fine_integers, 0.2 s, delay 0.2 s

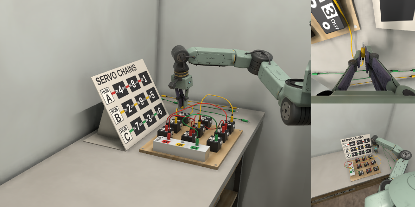R 737 -154 67, -5 -21 -98, 96 -29 1, 10. Base. Camera 175 1448 604, 38 -87 -30, -91 -41 3
73699,-15385,6693,24019,17876,-2435,1003,0,0,0

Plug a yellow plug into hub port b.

73407,-14803,5396,22277,19301,-2862,742,-7,-8,-1
